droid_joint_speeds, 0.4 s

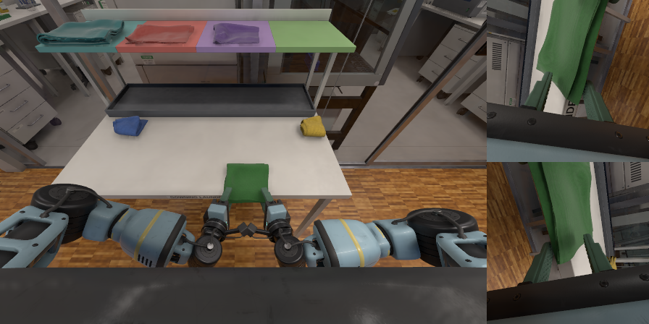R joints 72 32 -107 116 -33 -80 17, 447 -71 804, 92 21 -33, 34 0 94, 46. L joints 81 25 -118 115 -26 -86 24, 447 50 805, 92 -21 -34, -35 0 -94, 46. Torso joints 440. Base. Head 0 52. Camera 171 0 1346, 62 0 -78, 0 -100 0

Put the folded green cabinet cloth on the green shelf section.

[0.01, 0.01, 0.02, 0.05, 0.02, -0.02, -0.03, 0.69, 0.01, 0.01, 0.02, 0.05, 0.01, -0.02, -0.03, 0.69, 0.000, 0.000, 0.000, 0.000, 0.00, 0.00]
